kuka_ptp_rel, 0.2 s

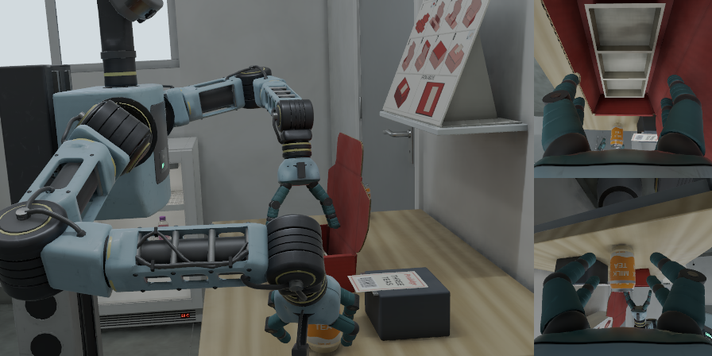R joints 140 117 -142 104 114 -82 -172, 361 -384 66, 18 68 -71, -97 26 0, 70, tips 19 -43 131, 19 43 131, -19 43 131, -19 -44 131. L joints 102 31 -102 115 -82 68 85, 386 11 109, 0 -22 -98, 100 5 -1, 112, tips 19 66 131, 19 -66 131, -19 -66 132, -19 66 131. Torso joints 660. Base. Camera 263 -1208 433, 5 98 -18, 100 -6 -5

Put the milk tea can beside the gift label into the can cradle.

R: PTP_REL {A1 -1.06, A2 -2.60, A3 -4.01, A4 1.84, A5 0.88, A6 6.15, A7 0.51}
R: GRIP(70.4)
L: PTP_REL {A1 0.10, A2 0.02, A3 0.10, A4 0.02, A5 0.13, A6 0.10, A7 0.00}
SET_torso({t1 -1.0})
